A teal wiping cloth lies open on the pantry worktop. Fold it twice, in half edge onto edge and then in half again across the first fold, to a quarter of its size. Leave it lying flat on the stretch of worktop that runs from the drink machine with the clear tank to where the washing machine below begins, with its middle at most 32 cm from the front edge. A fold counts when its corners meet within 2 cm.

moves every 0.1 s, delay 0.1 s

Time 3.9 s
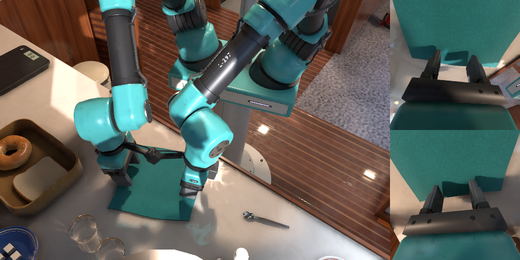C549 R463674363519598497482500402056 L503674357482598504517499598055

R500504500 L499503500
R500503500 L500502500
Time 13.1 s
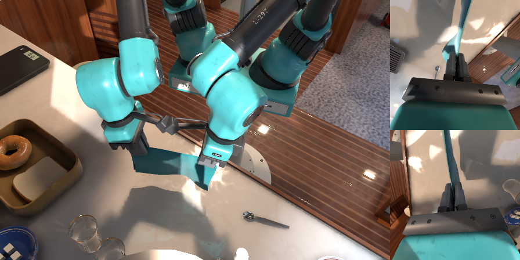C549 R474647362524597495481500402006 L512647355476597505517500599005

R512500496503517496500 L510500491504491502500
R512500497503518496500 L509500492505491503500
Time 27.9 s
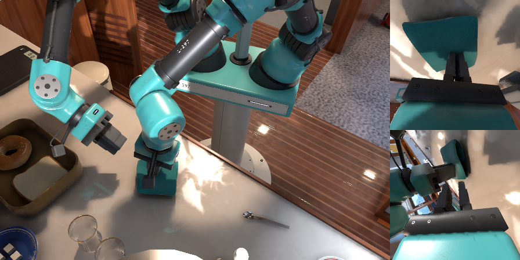C549 R458657372575557467442581507017 L481671366485599503406484530005

R495495503501500503500 L502488500
R491490506502499506503 L505476499500500500505
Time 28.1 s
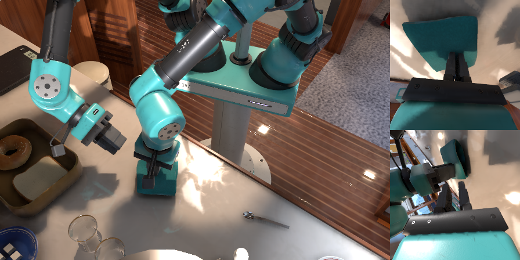C549 R458657372575558467441580507017 L481670366485599504406484530005

R487484510503499508500 L510465498500502500500
R485481512503499510511 L516460498500504500516
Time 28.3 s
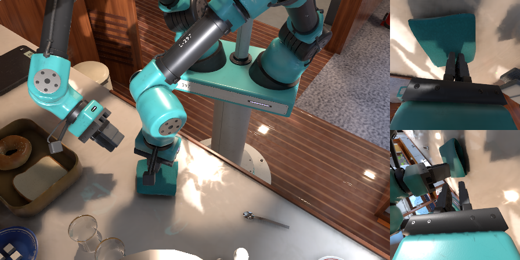C549 R456654374572562469437577508020 L482664366485599503406484530010

R484479514503498512500 L524458498499508500500
R486480515503498512513 L530462497499512500519
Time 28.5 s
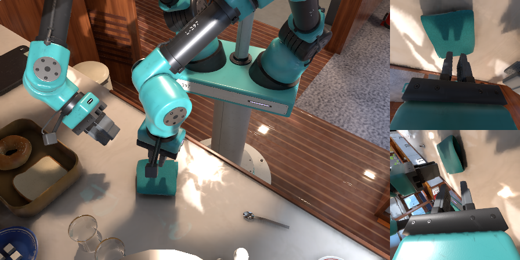C549 R452650377567568471431572509031 L486655365485599504407484534023

R488479515503498511500 L536467497499514500500
R489479514503498511511 L540472497499514500516
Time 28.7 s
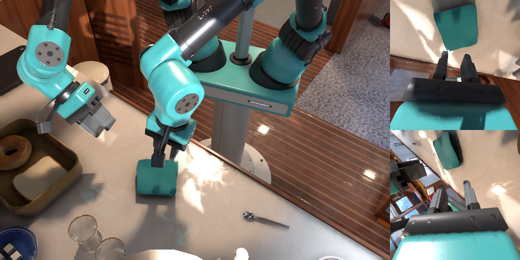C549 R449645380561575473425565509042 L493647365485599504411484543037

R491481514503499510500 L542478497499513500500
R493482514503499509506 L544480497499512500511
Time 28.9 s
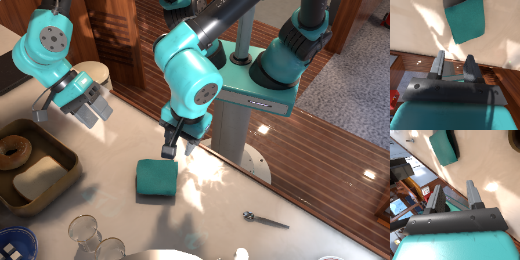C549 R447641383555580476420559510051 L502641364485599505416485552049

R494483513503498509500 L545484497499511500500
R496484513503498508500 L544487497499510500500
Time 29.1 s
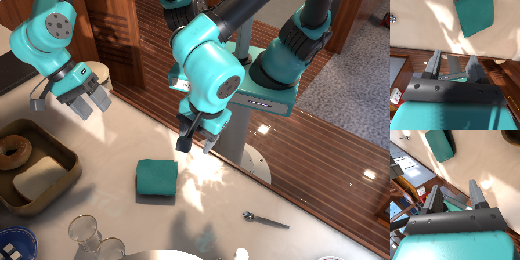C549 R445637386550584478416553510056 L512637364485599505421485560057

R497487511502499506500 L538491497500508500500
R498490508501500505500 L529494498500506500500
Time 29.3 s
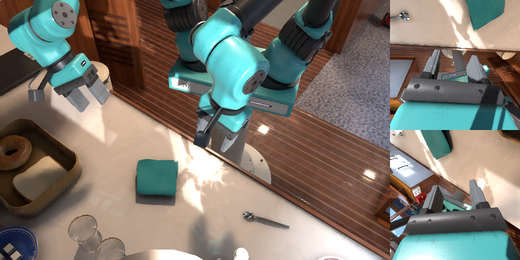C549 R445633389546587480413548510056 L521635363485599506426485565057

R499495504501500503500 L517497499
hold
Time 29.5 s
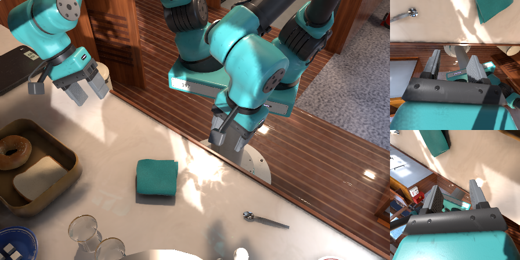C549 R444631391543588481411545511056 L527634363485599506428485568057

hold
hold
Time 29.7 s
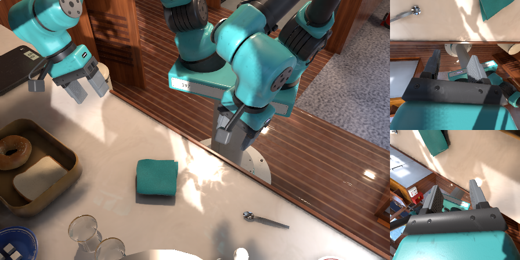C549 R444631391543589481411545511056 L527634363485599506428485568057

hold
hold
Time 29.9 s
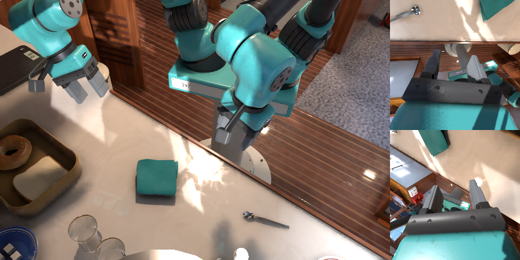C549 R444632391543588481411545511056 L527634363485599506428485568057

hold
hold
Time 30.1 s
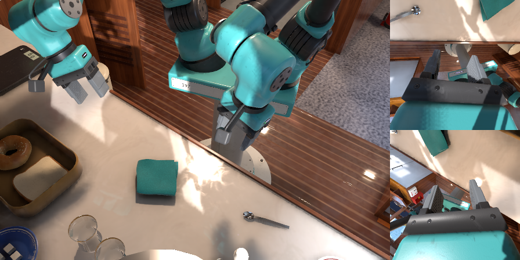C549 R444632391543588481411545511056 L527634363485599506428485568057

hold
hold
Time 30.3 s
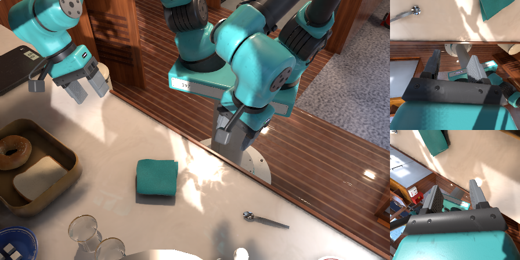C549 R444632391543588481411545511056 L527634363485599506428485568057

hold
hold
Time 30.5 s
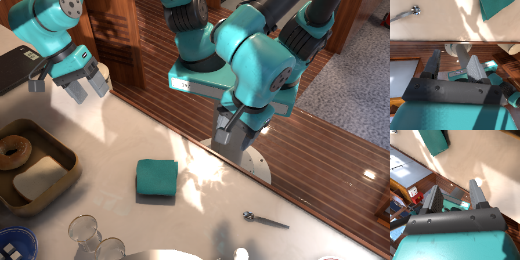C549 R444632391543588481411545511056 L527634363485599506428485568057

done
